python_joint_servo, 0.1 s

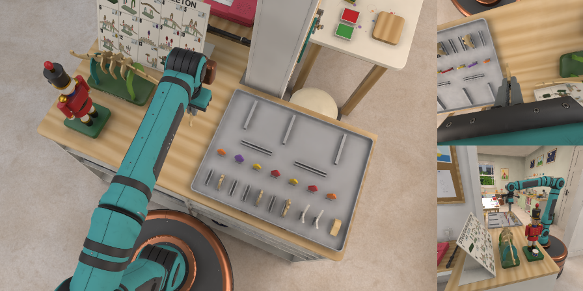R joints -7 -13 111 0 82 7, 519 51 232, 0 -1 -100, 0 100 -1, 5. Base. Camera 135 -189 1146, 32 13 -94, 39 -92 1
arm.servo_j([-0.114, -0.227, 1.940, -0.008, 1.428, 0.115])
arm.gripper.move(0.005)
base.move(0.000, 0.000, 0.000)

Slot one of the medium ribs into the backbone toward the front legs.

arm.servo_j([-0.223, -0.169, 1.856, -0.006, 1.447, 0.215])
arm.gripper.move(0.000)
